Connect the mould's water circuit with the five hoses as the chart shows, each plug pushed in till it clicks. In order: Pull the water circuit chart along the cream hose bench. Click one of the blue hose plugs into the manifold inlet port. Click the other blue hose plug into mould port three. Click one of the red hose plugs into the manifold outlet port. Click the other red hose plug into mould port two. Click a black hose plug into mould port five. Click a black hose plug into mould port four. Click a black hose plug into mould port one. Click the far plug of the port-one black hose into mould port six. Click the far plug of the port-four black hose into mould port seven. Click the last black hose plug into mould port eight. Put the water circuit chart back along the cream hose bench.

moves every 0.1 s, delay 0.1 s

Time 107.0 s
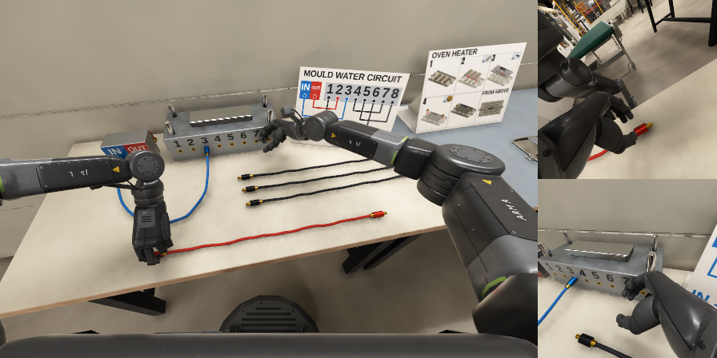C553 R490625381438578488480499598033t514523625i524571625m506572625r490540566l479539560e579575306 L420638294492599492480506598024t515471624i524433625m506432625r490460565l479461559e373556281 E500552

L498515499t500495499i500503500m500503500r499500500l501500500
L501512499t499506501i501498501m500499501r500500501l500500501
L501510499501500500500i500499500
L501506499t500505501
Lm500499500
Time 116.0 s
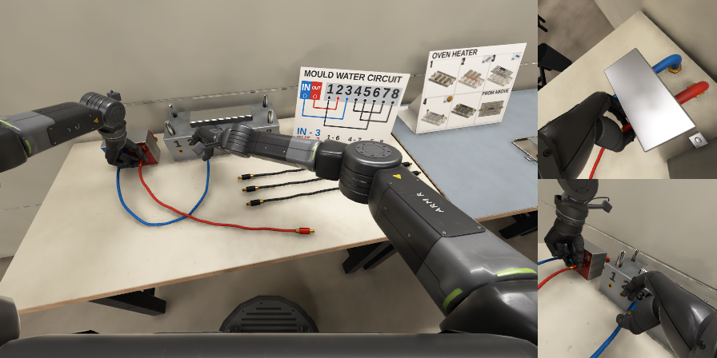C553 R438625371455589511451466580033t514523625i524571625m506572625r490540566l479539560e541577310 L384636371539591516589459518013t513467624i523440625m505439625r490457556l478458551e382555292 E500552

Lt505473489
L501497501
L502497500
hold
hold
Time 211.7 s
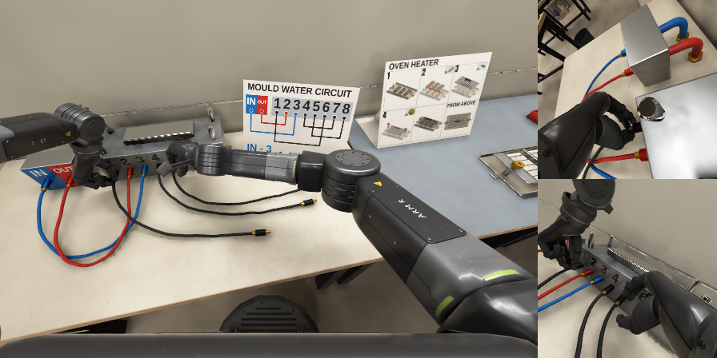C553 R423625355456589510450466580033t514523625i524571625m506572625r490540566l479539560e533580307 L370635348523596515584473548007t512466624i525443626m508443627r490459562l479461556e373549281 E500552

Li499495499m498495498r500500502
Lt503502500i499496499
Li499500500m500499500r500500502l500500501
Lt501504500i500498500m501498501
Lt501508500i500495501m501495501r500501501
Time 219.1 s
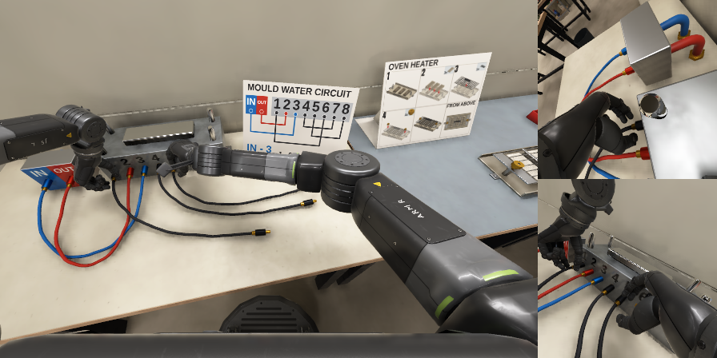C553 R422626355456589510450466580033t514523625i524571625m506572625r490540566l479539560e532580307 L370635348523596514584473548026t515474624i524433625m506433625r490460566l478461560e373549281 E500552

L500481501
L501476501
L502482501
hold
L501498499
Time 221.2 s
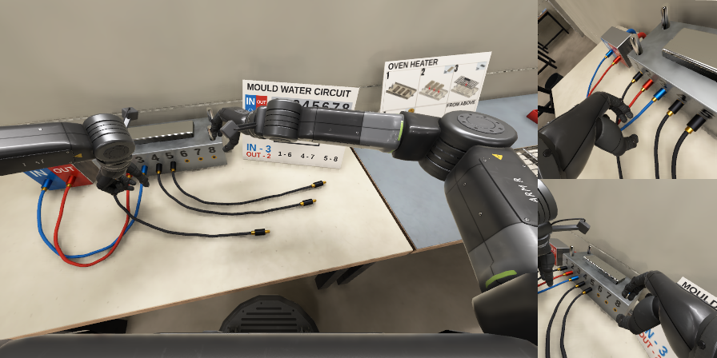C553 R462597354455589510450466580033t514523625i524571625m506572625r490540566l479539560e574562311 L403623335520597509598480493031t515476624i524431625m506431625r490460566l478461560e369542275 E500552

R501499499 L539500487503518502500e506505510
L539500487502518503500
L540500487502519503500
L539500487502519503500
L538500487503519502500
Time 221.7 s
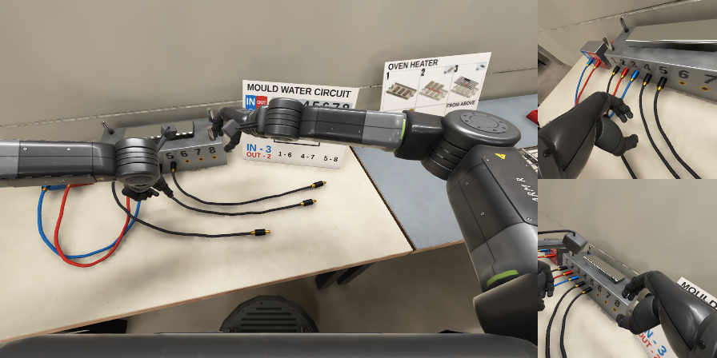C553 R463597354456589510450466580033t514523625i524571625m506572625r490540566l479539560e575561310 L422625329518598507591486461031t515476624i524431625m506431625r490460566l478461560e373544281 E500552

L538500486503519502500
L538501486503519503500
L538501487503519503500
L540500488502519503500e525500524
L540500487502519503500e526498524
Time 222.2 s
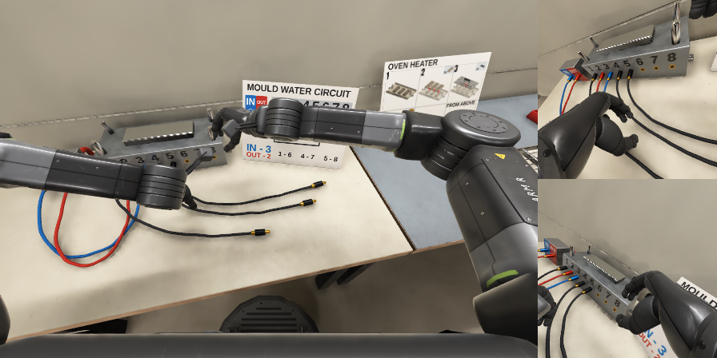C553 R463597354456589510450466580033t514523625i524571625m506572625r490540566l479539560e574561310 L441625323515599506573493432031t515476624i524431625m506431625r490460566l478461560e381545291 E500552

L540500487503519503500e529499524
L539500487503519503500
L538500487502518502500
L539501487502519502500
L538503487503519503500
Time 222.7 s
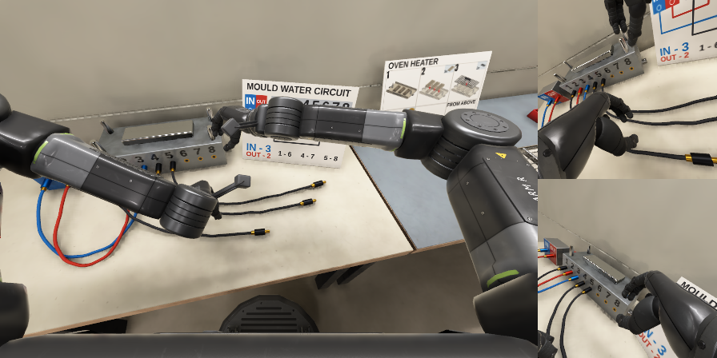C553 R462596354456589510450466580033t514523625i524571625m506572625r490540566l479539560e574561310 L460625317512599506547499412031t515476624i524431625m506431625r490460566l478461560e396544302 E500552

L537505487503519503500
L535508488503518503500
L532510490502517502500
L524509492502513501500
L515506494501508501500
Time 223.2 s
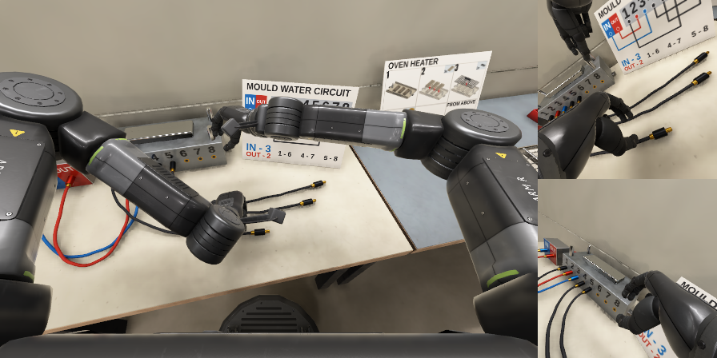C553 R462596354456589510450466580033t514523625i524571625m506572625r490540566l479539560e574561310 L478629311509599507517505402031t515476624i524431625m506431625r490460566l478461560e413548310 E500552

L507503496500504500500
L503500498500502500500
L500499499
hold
hold
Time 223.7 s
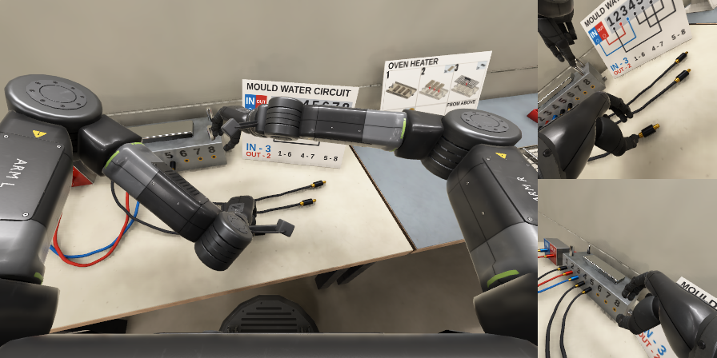C553 R462596354456589510450466580033t514523625i524571625m506572625r490540566l479539560e574561310 L482631310509599507509506401031t515476624i524431625m506431625r490460566l478461560e417549312 E500552

hold
hold
hold
L499500499
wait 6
L505507499t500498500i500501500m500501500
L509516499500499500500t501491498i500504499m500504499r500500499l501500498
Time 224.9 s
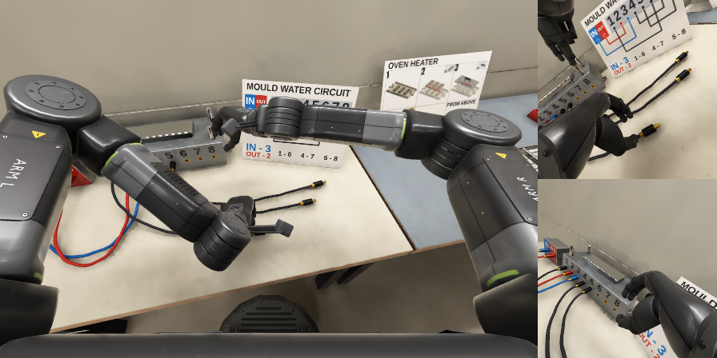C553 R462596354456589510450466580033t514523625i524571625m506572625r490540566l479539560e574561310 L482631310509599507509506401031t515476624i524431625m506431625r490460566l478461560e416549311 E500552

L512522498t500498500i500501500m500501500r499500500l501500500
L512523499500499500500t501487497i499506498m500506498r500500499l500500498
L508519499t500503501i500500501m500500501r500500501l500500501
L503514499t500495499i500503500m500503500r500500499l500500499
L500510499t499506502i501498501m500498501r500500501l500500501
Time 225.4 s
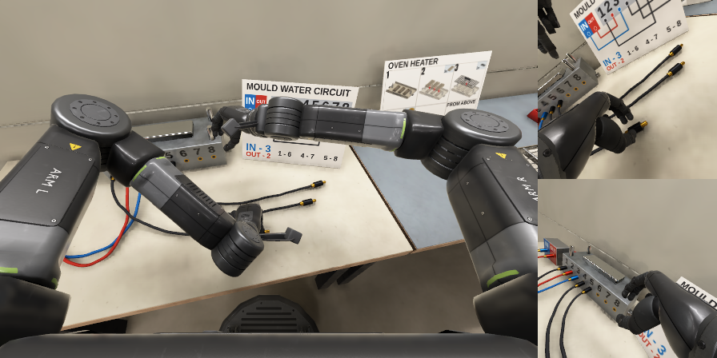C553 R462596354456589510450466580033t514523625i524571625m506572625r490540566l479539560e574561310 L487641310508599507510506401016t516467623i523435624m506435624r490460565l479461559e423558313 E500552

L499509499
L500506499
hold
Lt500498500i500502500m500502500
L500501499t501495500i500505500m500504500
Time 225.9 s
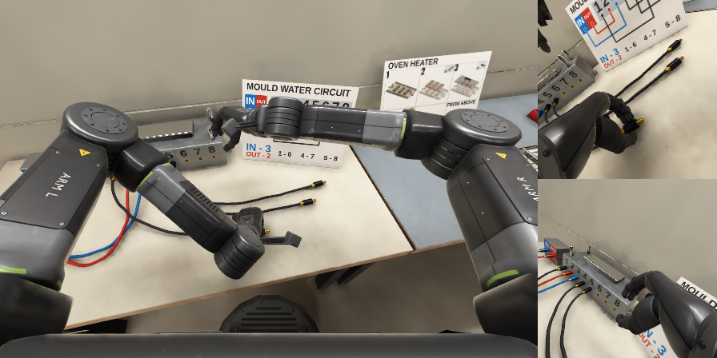C553 R462596354456589510450466580033t514523625i524571625m506572625r490540566l479539560e574561310 L487645310509599507510506401023t514471624i524434625m506434625r490460566l478461560e424561313 E500552

Lm500504500
Li500505500m500504500
Lt501495500i500504500m500504500
Lt501493498i499503499m500502499
Lt503476491i498510496m499509495r500500498l501500498
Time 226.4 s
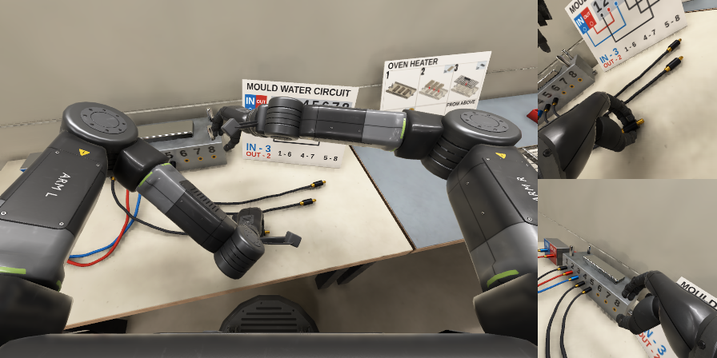C553 R462596354456589510450466580033t514523625i524571625m506572625r490540566l479539560e574561311 L487645310509599506510505401016t514469625i524439626m506438625r490460566l478461560e423560313 E500552

Lt505463482i497516493m499515492r500500497
Lt505463482i497518493m499516492l501500497
L500499500t506462480i497520491m499518491r500500497
L500498500r500500497l501500497
L500495500t505464482i496519492m499517492r500500497
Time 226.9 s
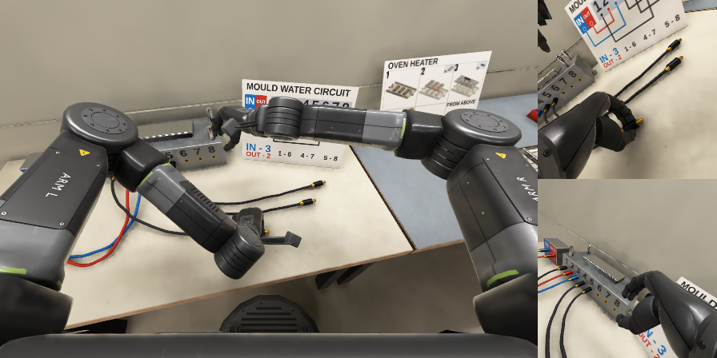C553 R462596354455589510450466580033t514523625i524571625m506572625r490540566l479539560e574561311 L487645310509599506510505401012t515466624i524439625m506439624r490460563l479461557e423561313 E500552

L500491499t505466483i495517493m500516492r500500497l500500498
L499485499t505468484i496516493m501515493r500500497l500500498
L499481499t505469486i498516494m501514494l500500498
L497478499t504470487m500513494r500499498l500499498
L497477499t503471487i497515494e497481499
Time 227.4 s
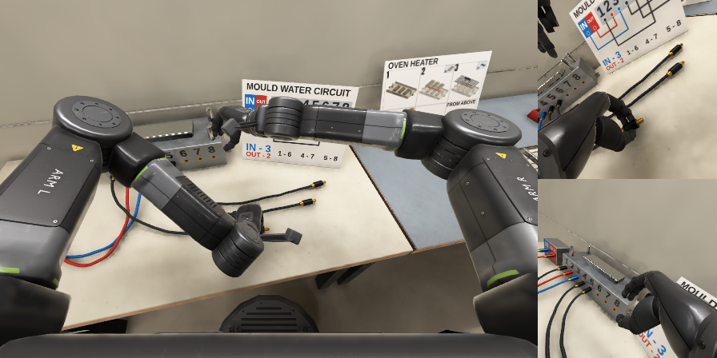C553 R462596354455589510450466580033t514523625i524571625m506572625r490540566l479539560e574561310 L487640310509599507510506401012t515466624i524439625m507439625r491460559l479461553e423557313 E500552

L498484499t503473488i497514494l500499499
Lt503474489i497513495m499512494r499499499l500499499
L500499499
Lt503473489i497514495m499513494r499499499l500499499
Lt503472488r500498499
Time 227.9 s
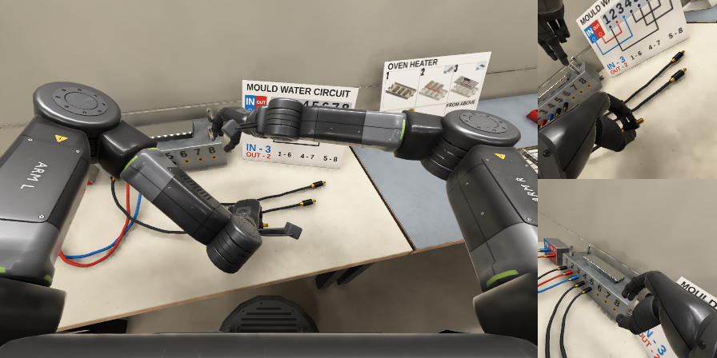C553 R462597354455589510450466580033t514523625i524571625m506572625r490540566l479539560e574561310 L486634310509599507510506401013t515466624i524439625m506439625r490459557l478459551e421552313 E500552

R503502499499500500500 L498499500500498500500
R509508499496500501500 L495499502500496499500
R519518499492499502500 L489499506499491499500t503471487i497515494m499514493
R529527499487499503500 L483499511499487498500
R536535499483498504500e526504489 L479499514499483498500
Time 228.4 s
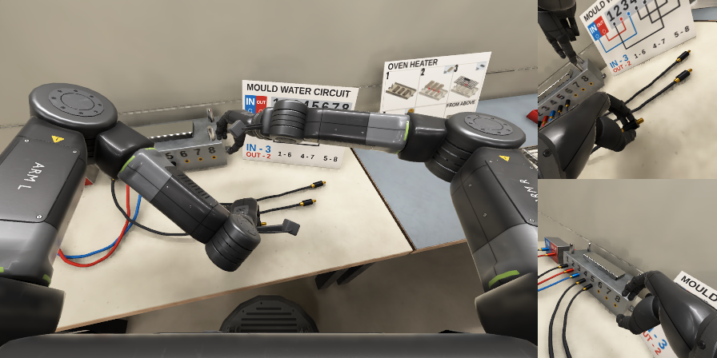C553 R466601354454589505450470581033t514523625i524571625m506572625r490540566l479539560e577562309 L484634311509599507516505401013t515466624i523439625m506439625r490457556l478458551e419553312 E500552

R540538498481498505500e526503488 L477500515499482498500t503470486i498516494
R540538499482498505500e521506489 L477499514498482498500t503469486i498517494m500515493
R538535500483498504500e518517487 L475499515498481498500
R532531499485498504500e513526487 L474499516498481498500
R523522498489498503500 L474499516498481498500t503470486i498516493m499514493
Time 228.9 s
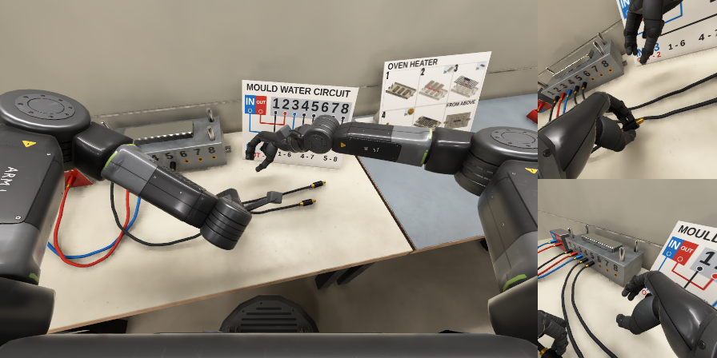C553 R485619353448583477449491586033t514523625i524571625m506572625r490540566l479539560e589566303 L472634319511599507545501411012t514466624i523439625m507439625r490457556l478458551e409553309 E500552

R513512498494499502500 L475498515499481497500
L474499515499480497500t503472487i497515494
R500500498499500500500 L475499515498481498500
L475499516498481498500
L476498515498481498500t504470486
